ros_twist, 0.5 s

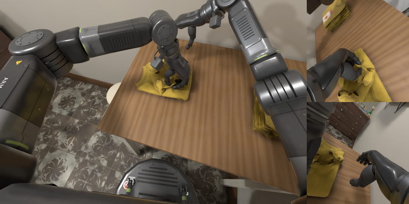R 644 -34 102, 4 13 -99, 27 95 14, 67, tips 15 6 124, 21 88 126, 4 88 125, -13 89 122, -28 90 109. L 469 -17 44, 4 26 -96, 13 95 27, 12, tips 16 -38 121, 21 -63 124, 4 -67 124, -13 -65 121, -28 -67 109. Base. Camera 141 8 478, 49 7 -87, 12 -99 -2

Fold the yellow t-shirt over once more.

right_twist: {linear: {x: 0.000, y: 0.000, z: 0.000}, angular: {x: 0.00, y: 0.00, z: 0.00}}
right_gripper: {position: 0.067}
right_thumb: {thumb_x: 0.000, thumb_y: 0.000, thumb_z: 0.000}
right_index: {index_x: 0.000, index_y: 0.000, index_z: 0.000}
right_middle: {middle_x: 0.000, middle_y: 0.000, middle_z: 0.000}
right_ring: {ring_x: 0.000, ring_y: 0.000, ring_z: 0.000}
right_little: {little_x: 0.000, little_y: 0.000, little_z: 0.000}
left_twist: {linear: {x: 0.000, y: 0.007, z: -0.003}, angular: {x: -0.01, y: 0.01, z: -0.02}}
left_gripper: {position: 0.001}
left_thumb: {thumb_x: 0.000, thumb_y: -0.009, thumb_z: -0.002}
left_index: {index_x: 0.000, index_y: 0.008, index_z: 0.000}
left_middle: {middle_x: 0.000, middle_y: 0.009, middle_z: -0.002}
left_ring: {ring_x: 0.000, ring_y: 0.008, ring_z: 0.000}
left_little: {little_x: -0.001, little_y: 0.010, little_z: 0.000}
cmd_vel: {linear: {x: 0.000, y: 0.000}, angular: {z: 0.000}}
